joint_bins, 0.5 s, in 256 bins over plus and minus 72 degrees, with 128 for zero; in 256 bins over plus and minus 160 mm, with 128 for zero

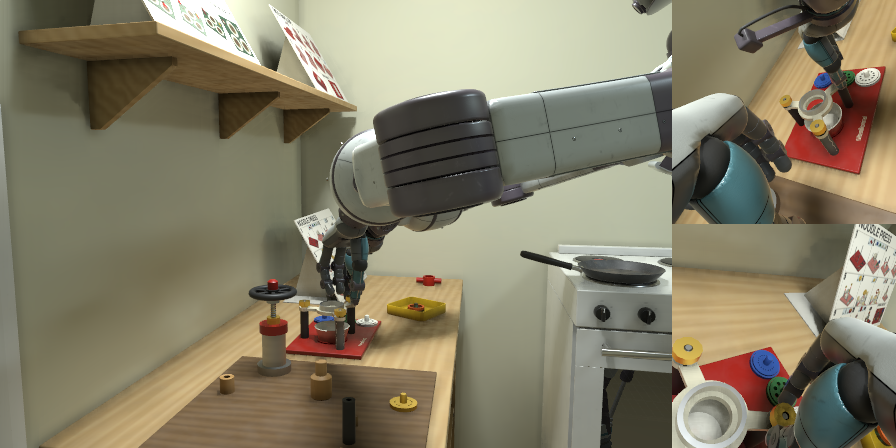R joints 85 39 -84 98 36 -95 106, 754 -196 111, 0 0 -100, 68 -73 0, 9, tips 21 38 153, 23 80 155, 9 54 92. L joints 95 45 -91 112 57 -53 38, 677 49 189, 0 0 -100, -80 60 0, 49, tips 21 -23 153, 30 -93 155, 6 -93 154. Torso joints 522. Base. Camera 281 1089 457, 37 -92 -12, -93 -37 -1

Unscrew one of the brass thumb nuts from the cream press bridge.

134 145 119 134 137 188 57 0 128 133 126 129 123 126 128 128 123 128 128 128 128 128 128 128 106 128 128 128 128 128 128 128 128 128 127 128 128 128
